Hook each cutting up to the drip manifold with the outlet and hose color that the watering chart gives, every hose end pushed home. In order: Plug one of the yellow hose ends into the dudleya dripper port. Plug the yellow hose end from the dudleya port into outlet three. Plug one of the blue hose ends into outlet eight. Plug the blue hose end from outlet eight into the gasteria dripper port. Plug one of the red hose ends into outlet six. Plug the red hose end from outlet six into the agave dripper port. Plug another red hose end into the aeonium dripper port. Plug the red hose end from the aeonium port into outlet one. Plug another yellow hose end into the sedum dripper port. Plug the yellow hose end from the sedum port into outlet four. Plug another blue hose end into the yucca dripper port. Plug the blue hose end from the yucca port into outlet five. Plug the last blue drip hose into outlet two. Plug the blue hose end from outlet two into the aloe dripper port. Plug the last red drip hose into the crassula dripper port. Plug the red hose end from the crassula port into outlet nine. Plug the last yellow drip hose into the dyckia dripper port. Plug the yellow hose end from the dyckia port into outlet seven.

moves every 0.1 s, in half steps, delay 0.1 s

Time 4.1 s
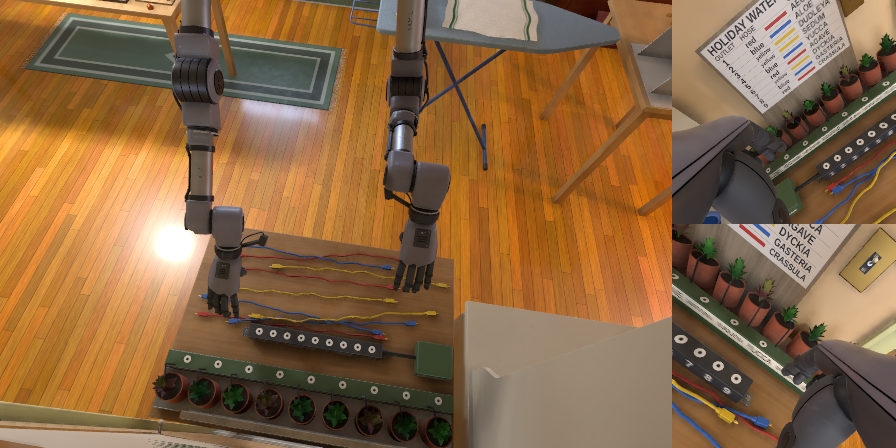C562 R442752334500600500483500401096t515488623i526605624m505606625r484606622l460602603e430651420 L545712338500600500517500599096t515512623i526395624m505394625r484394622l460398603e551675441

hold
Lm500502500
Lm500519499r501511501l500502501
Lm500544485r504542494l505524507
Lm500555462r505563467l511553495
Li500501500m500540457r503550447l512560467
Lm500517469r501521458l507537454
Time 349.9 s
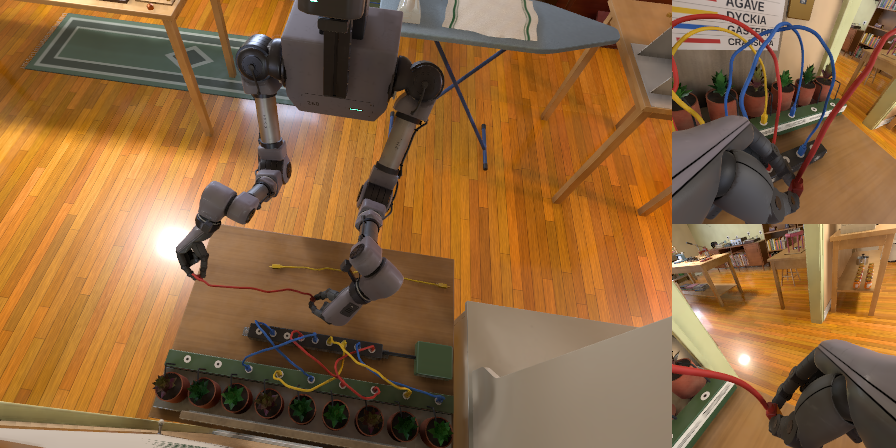C562 R417750345519573434402521496000t515537624i521557625m505545563r488543556l472540551e462758438 L496751325446572543541479589000t515464624i521444626m505455563r488457556l472460551e539743401

B509512503
hold
hold
hold
hold
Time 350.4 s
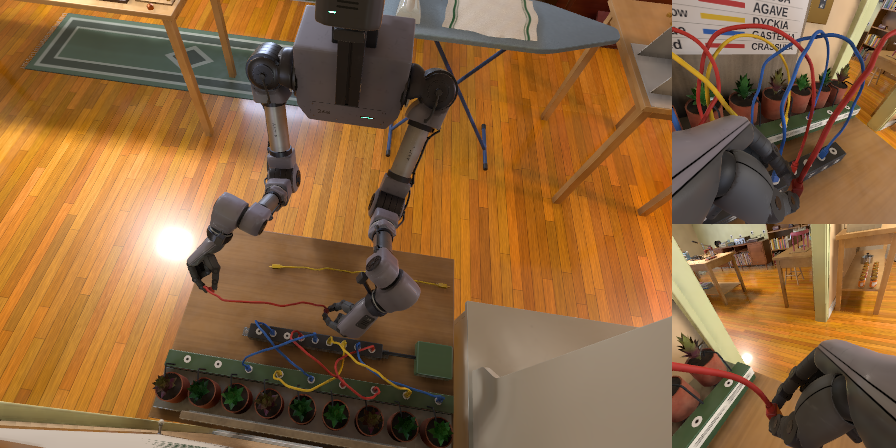C562 R423750339519573434402521495000t515537624i521557625m505545563r488543556l472540551e467758432 L502751320445572542540479589000t515464624i521444626m505455563r488457556l472460551e544743396

hold
hold
hold
hold
hold
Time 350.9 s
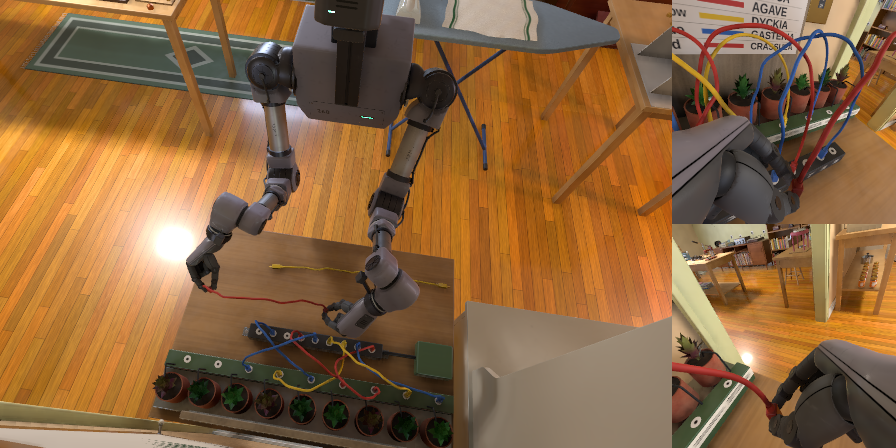C562 R423750338519573434402521495000t515537624i521557625m505545563r488543556l472540551e467758432 L502751320445572542540479589000t515464624i521444626m505455563r488457556l472460551e545743396

hold
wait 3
R504504475
R509510448
R514516417
R517522398
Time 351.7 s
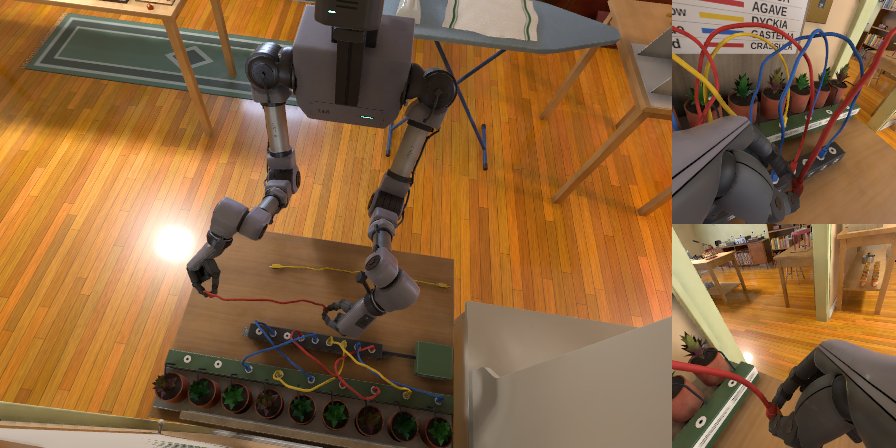C562 R424752331519573434402521495000t515537624i521557625m505545563r488543556l472540551e468755426 L503751320445572542540479589000t515464624i521444626m505455563r488457556l472460551e545743396

R517528389
R516532391
R508534410
R502534431
R499524459
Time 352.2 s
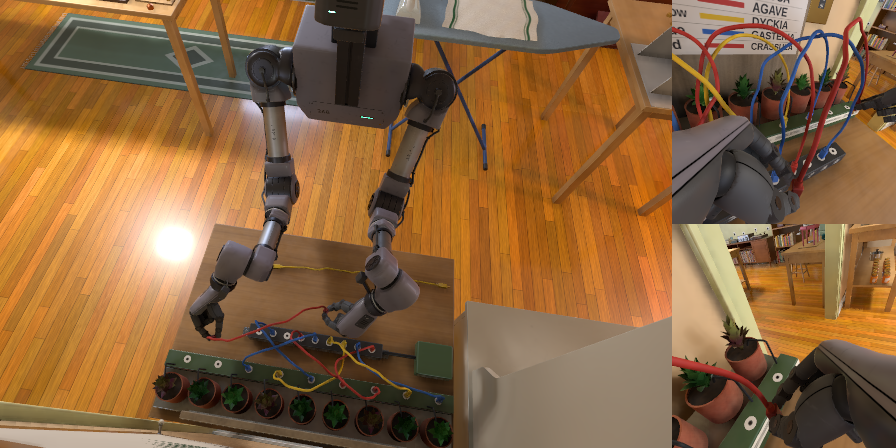C562 R428760305519573434402521495000t515537624i521557625m505545563r488543556l472540551e467745411 L503751320445572542540479589000t515464624i521444626m505455563r488457556l472460551e544743396

R498516478
R498508490
hold
hold
hold
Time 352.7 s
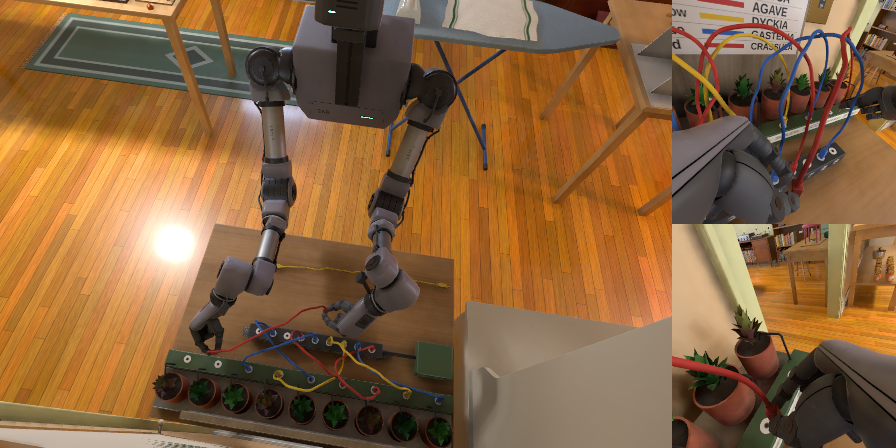C562 R428763300519573434402521495000t515537624i521557625m505545563r488543556l472540551e466744409 L502751320445572542540479589000t515464624i521444626m505455563r488457556l472460551e545743396

hold
hold
R499500502
Lt506478491i498525487
hold
hold
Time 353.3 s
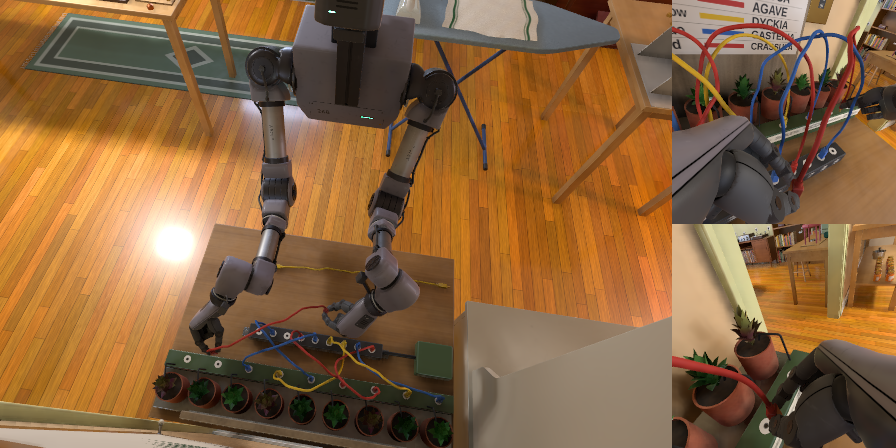C562 R427763301519573434402521495000t515537624i521557625m505545563r488543556l472540551e466744410 L503751320445572542540479589000t515464624i521444626m505455563r488457556l472460551e545743396

Ri498478489
R501502494496500503500
R503508481487502507500
R504514475484504510500
R504516479485502508500
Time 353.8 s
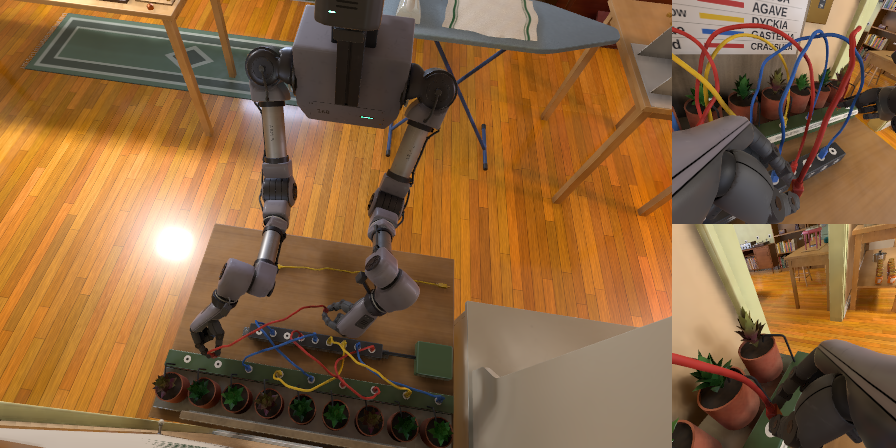C562 R428764298516570430402518495000t515537624i521557625m505545563r488543556l472540551e466744410 L502751320445572542540479589000t515464624i521445626m505455563r488457556l472460551e545743396

R502514488491502504500
R500514496
R501512498497500501500
R500512500
R500512500
